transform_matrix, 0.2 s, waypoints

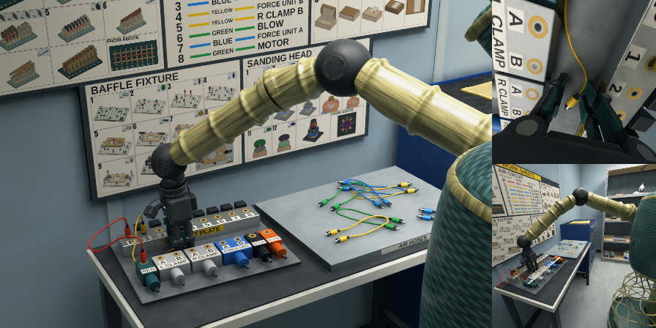R 885 101 31, -3 -7 -100, 96 -27 -1, 32. Base. Camera -415 921 931, 72 -57 -41, -63 -78 -2
matrix: 0.265 0.964 -0.026 0.885 0.961 -0.266 -0.072 0.101 -0.076 -0.006 -0.997 0.031; gripper: 0.032
base: 0.000 0.000 0.000

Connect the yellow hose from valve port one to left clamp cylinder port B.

matrix: 0.262 0.965 -0.011 0.886 0.963 -0.262 -0.065 0.101 -0.065 0.006 -0.998 0.029; gripper: 0.000
base: 0.000 0.000 0.001
